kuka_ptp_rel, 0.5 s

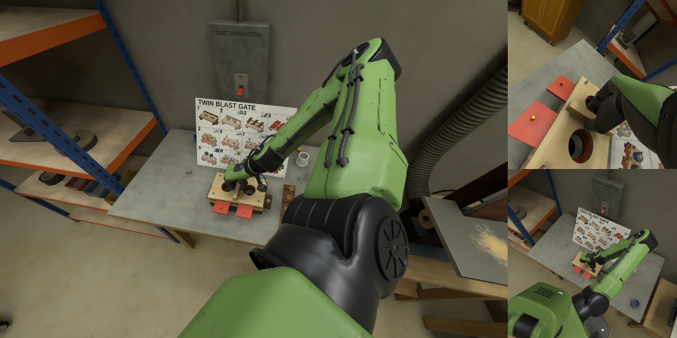R joints -48 109 132 -27 84, 381 -278 88, 7 -6 -100, 87 49 3, 12, tips 15 30 125, 21 55 126, 4 57 126, -13 57 121. Torso joints 753. Base. Head -49 52. Camera 99 -57 642, 41 -47 -78, -75 -66 0

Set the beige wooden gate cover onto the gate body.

PTP_REL {A1 -0.01, A2 -0.10, A3 0.05, A4 -0.07, A5 -0.11}
GRIP(26.2)
SET_thumb({thumb_x -3.0, thumb_y -22.9, thumb_z 2.8})
SET_index({index_x 0.9, index_y 21.6, index_z 3.8})
SET_middle({middle_x -0.2, middle_y 12.9, middle_z 0.8})
SET_ring({ring_x -0.1, ring_y 11.4, ring_z 0.3})
